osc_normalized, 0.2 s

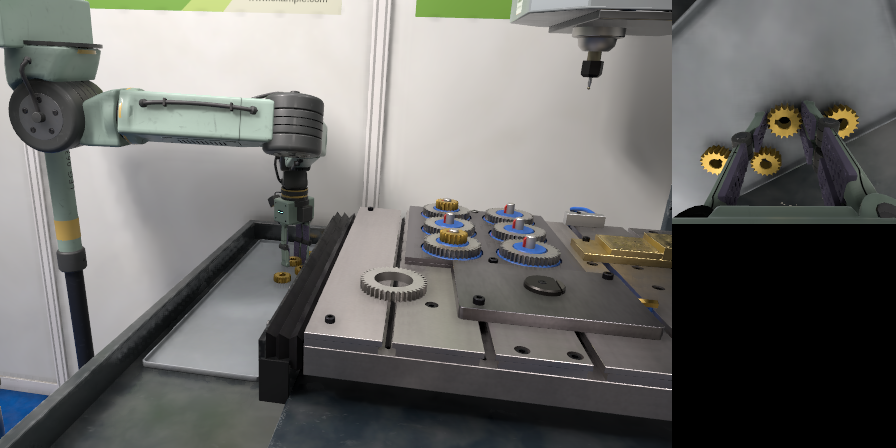R 508 395 664, 0 0 -100, 57 82 0, 38. Base. Camera 774 -747 1111, -14 95 -29, 99 16 4

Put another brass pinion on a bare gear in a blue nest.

[0.006, -0.006, 0.118, 0.000, 0.000, 0.000, 0.57, 0.000, 0.000, 0.000]
